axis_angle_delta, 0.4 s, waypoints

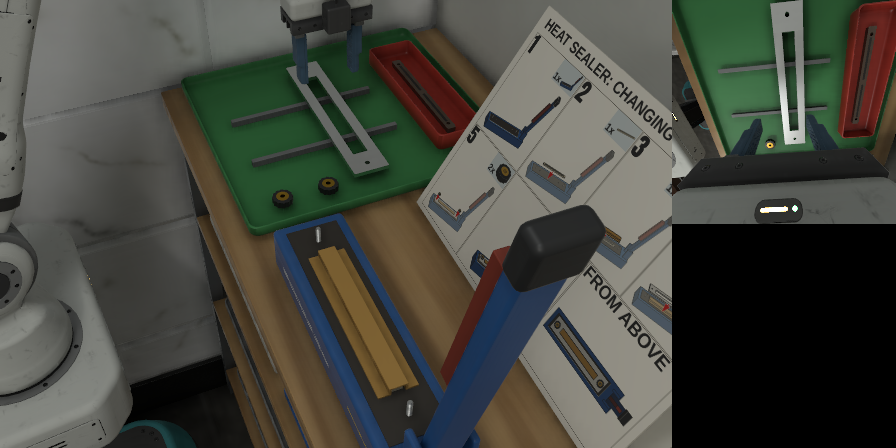R 559 127 122, 0 0 -100, 100 -9 0, 63. Base. Camera 157 -687 717, 32 63 -70, 89 -46 -1

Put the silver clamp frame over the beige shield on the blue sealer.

position: 2.3 5.2 -4.7; rotation: 0.75 -0.45 0.48 0.5
base: 0.0 0.0 0.0
